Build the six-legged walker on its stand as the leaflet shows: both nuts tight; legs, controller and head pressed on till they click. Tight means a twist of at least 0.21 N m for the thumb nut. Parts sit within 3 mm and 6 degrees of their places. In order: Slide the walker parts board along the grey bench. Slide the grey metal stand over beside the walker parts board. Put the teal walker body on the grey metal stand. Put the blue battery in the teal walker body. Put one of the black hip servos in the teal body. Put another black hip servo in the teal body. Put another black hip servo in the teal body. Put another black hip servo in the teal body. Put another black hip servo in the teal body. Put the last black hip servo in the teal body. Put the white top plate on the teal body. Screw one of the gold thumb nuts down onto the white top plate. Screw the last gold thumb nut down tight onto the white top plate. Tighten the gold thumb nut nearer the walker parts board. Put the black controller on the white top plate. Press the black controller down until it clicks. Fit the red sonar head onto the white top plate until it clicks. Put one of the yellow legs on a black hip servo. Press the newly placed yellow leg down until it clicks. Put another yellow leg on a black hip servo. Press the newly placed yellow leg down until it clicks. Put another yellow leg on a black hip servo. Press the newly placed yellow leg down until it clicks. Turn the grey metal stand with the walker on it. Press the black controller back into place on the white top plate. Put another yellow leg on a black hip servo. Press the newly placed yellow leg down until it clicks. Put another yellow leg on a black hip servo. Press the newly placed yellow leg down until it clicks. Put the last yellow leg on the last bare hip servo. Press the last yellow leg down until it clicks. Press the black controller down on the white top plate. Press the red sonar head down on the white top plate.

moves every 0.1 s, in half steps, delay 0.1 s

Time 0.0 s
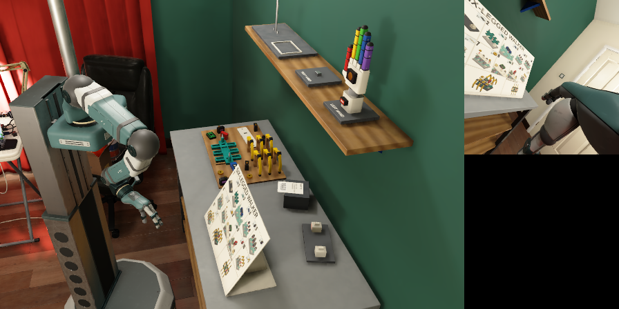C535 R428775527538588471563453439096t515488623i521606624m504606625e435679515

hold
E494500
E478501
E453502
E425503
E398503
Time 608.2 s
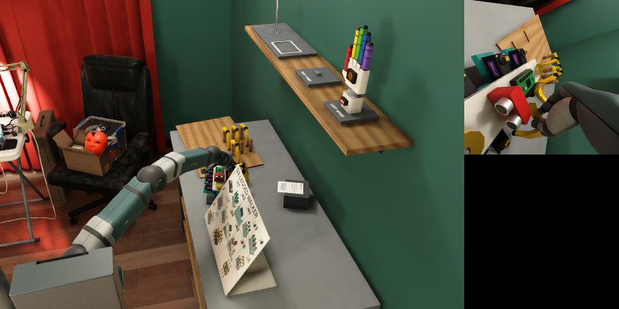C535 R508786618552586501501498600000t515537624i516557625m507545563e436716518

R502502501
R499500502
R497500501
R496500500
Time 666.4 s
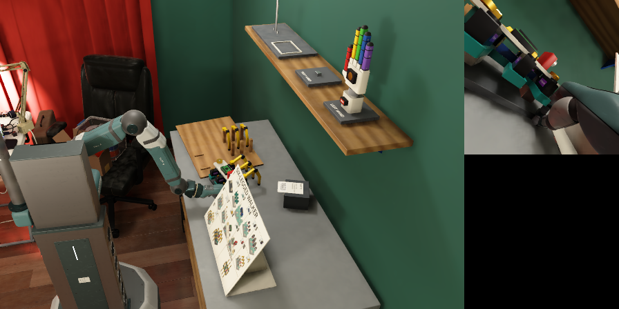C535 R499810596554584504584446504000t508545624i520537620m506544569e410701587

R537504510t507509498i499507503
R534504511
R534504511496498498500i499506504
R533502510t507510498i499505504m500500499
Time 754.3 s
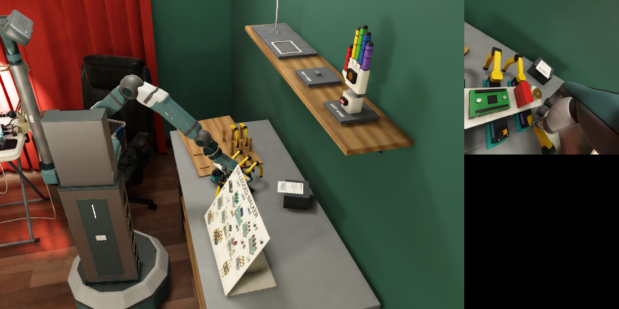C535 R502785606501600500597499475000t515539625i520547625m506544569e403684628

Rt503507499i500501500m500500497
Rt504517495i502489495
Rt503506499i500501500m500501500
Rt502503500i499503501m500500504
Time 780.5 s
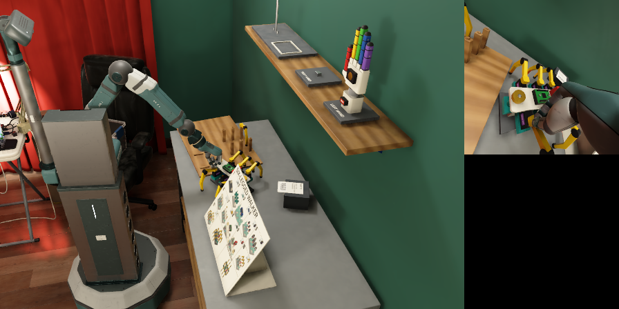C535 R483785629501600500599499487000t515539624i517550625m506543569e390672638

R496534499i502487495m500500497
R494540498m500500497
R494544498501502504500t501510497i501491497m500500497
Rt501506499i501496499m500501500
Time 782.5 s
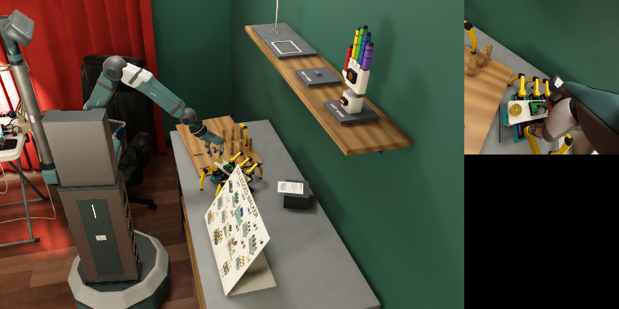C535 R485773636500600501600500491017t515525625i515568626m506544574e385669640

R537506603503482499500
R537504603503484499500
R534504605503484499500
R533506606503484499500
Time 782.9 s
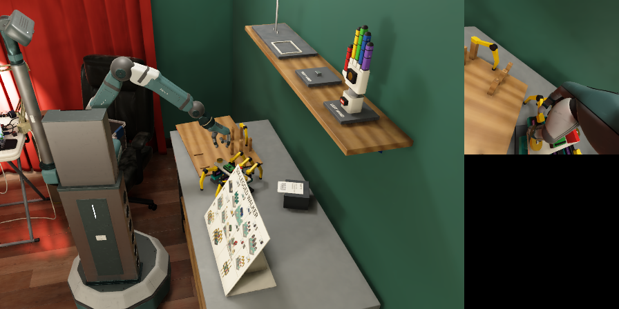C535 R493773658500600502600500504019t515523625i515571625m506544574e390672646

R535506607503484499500
R533504606503484499500
R534504605503486499500
R534504605503486499500
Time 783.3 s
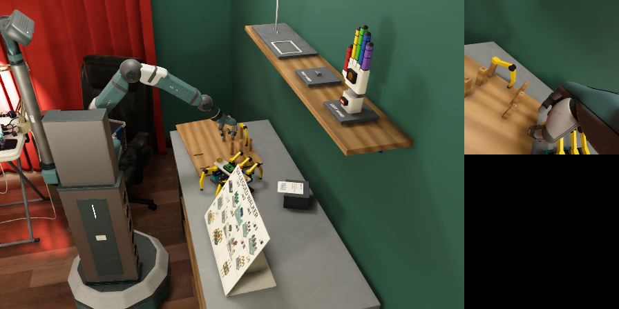C535 R501774680500600503599500516019t515523625i515571625m506544574e397677654

R534504605503488499500
R534504605503488499500
R534504605503488499500
R534506605503490499500
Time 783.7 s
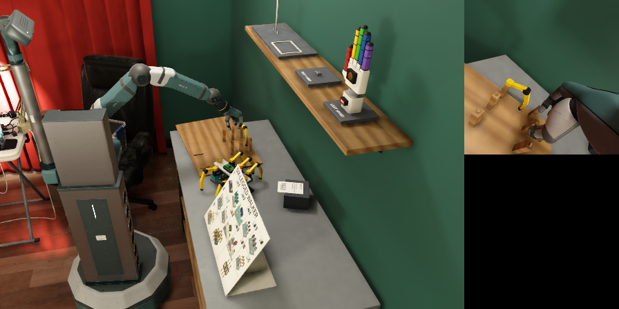C535 R508775702499600504597500526019t515523625i515571625m506544574e404686662

R533506602503490499500
R531504595503490499500
R527504583503492497500
R519510561
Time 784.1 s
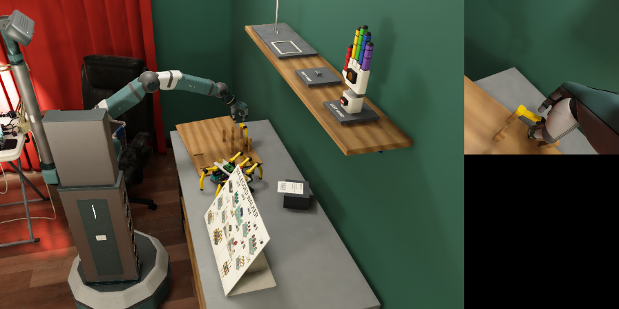C535 R515776722499600505594499533019t515523625i515571625m506544574e411699672

R510522533503498499500
R504524512
hold
hold
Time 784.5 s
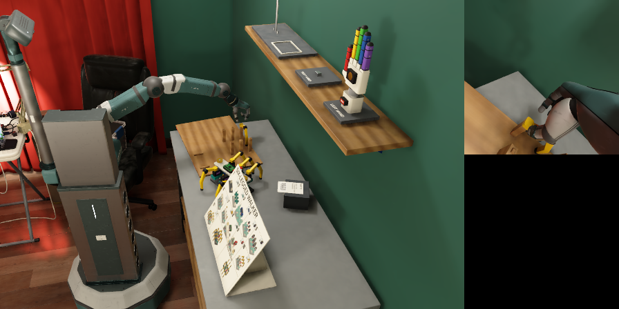C535 R517780729499600506594499534019t515523625i515571625m506544574e414707676

hold
hold
hold
R498518499
R498536499
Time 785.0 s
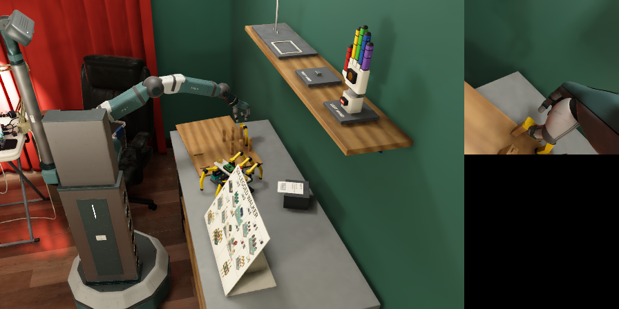C535 R517780729500600506594498534019t515523625i515571625m506544574e414707676

R500542500
R500536500
R498522499
hold
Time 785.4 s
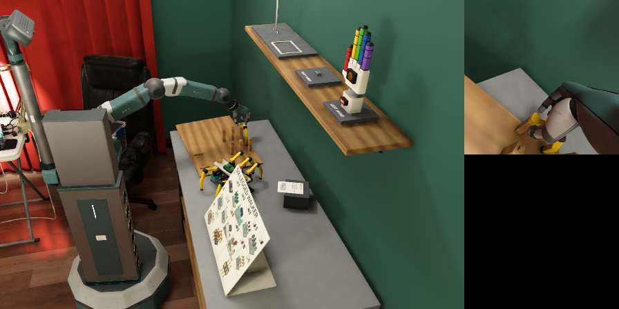C535 R517788729500600506594498534019t515523625i515571625m506544574e415710677

hold
Rt500507500i500495500
hold
Rt500507500i500495500
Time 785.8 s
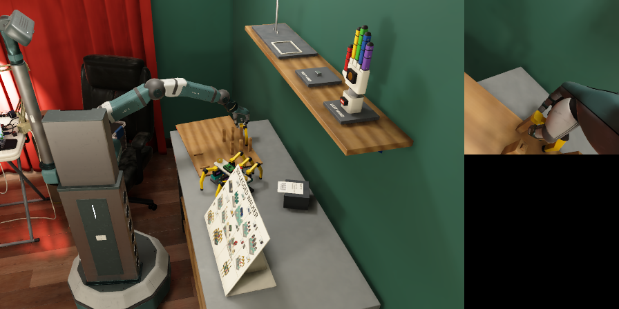C535 R517789728500600506594498534015t515526625i515569626m506544574e415710677

Rt500505500i500494500
Rt500505500
Rt500505500i501494500
Rt500506498i501493498m500500499
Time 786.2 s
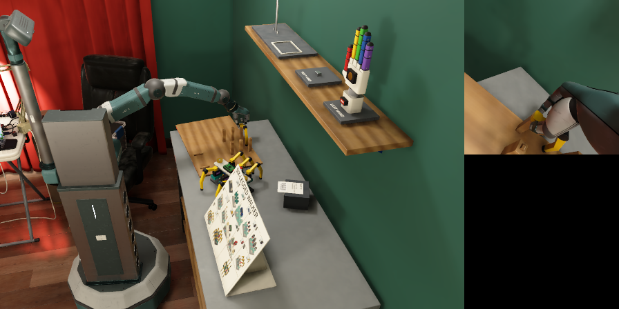C535 R517789729500600507594498534007t515531625i515564626m506544574e415710677

Rt501518493i503482493m500500497
Rt503528487i505473487
Rt503530487i505472487m500500497
Rt504530487i506472487m500500497
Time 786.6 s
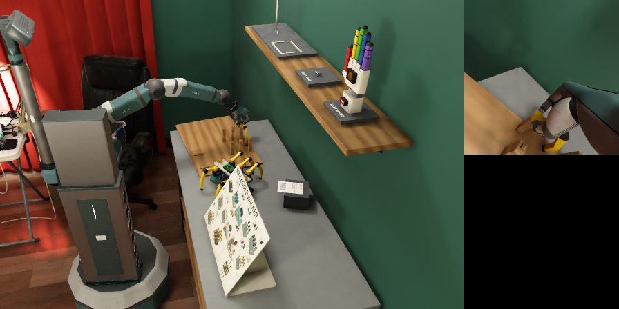C535 R517789728500600506594498534005t515533624i515561625m506544572e415710677

Rm500500497
Ri505472487m500500497
Rm500500497
hold
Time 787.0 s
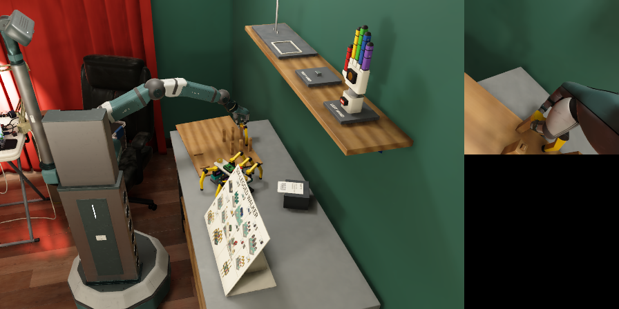C535 R517789728500600506594498534005t515533624i516561625m506544568e415710677

R500498500m500500497
R500490500
R500478500m500500497
R500462500
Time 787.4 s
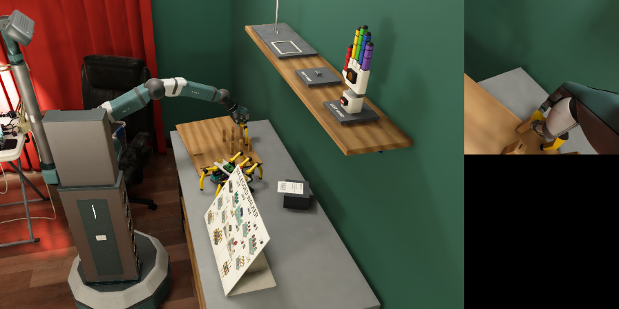C535 R517787729500600507594498534005t515533624i516561625m507544565e415710677

R500446500
R500428500m500501499
R493418496
R474424478500502500500
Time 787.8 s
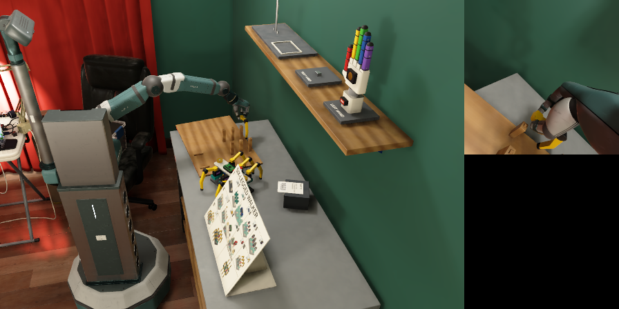C535 R517775728500600507594498534005t515533624i516561625m507545563e413706676

R451440458
R429466442499504502500
R417488434499504502500
R416500431499504502500
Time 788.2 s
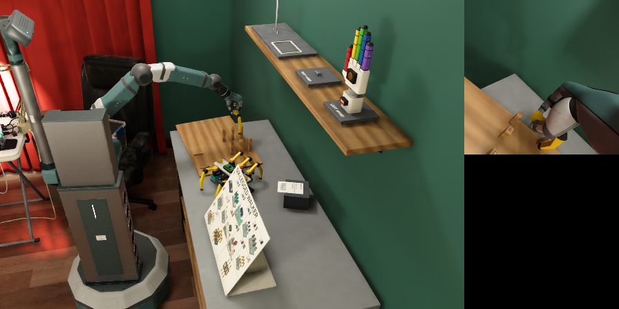C535 R506764719500600507595498532005t515533624i516561625m507545563e404689670

R416504429499506502500
R423522434499506502500
R434542446499504502500
R462560468
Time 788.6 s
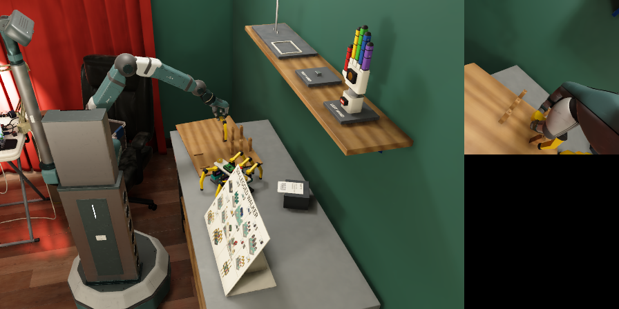C535 R488767705501600507596497528005t515533624i516561625m507545563e390674662

R486570485
R499574496499500502500
R501568498
R500554500
